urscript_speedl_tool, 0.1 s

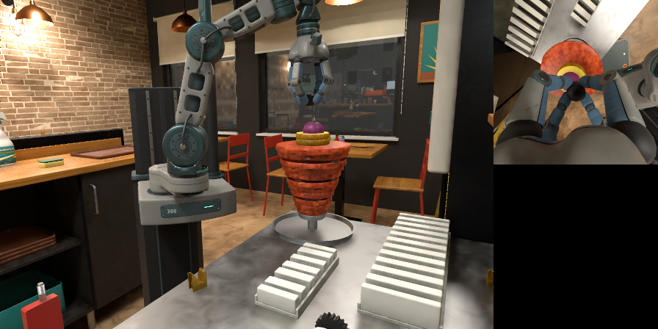R 168 -5 901, 2 100 -2, -72 3 69, 25, tips 0 -22 156, 23 0 157, 0 23 156, -22 0 156. Base. Camera 382, 0 19 98, 100 3 0

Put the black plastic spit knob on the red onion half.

speedl(in_tool([-0.077, 0.002, 0.056, -0.13, -0.02, -0.46]), a=5)
rq_move(238)
set_thumb([0.000, 0.000, 0.000])
set_index([0.000, 0.000, 0.000])
set_middle([0.000, 0.000, 0.000])
set_ring([0.000, 0.000, 0.000])
set_base([0.000, 0.000, 0.00])
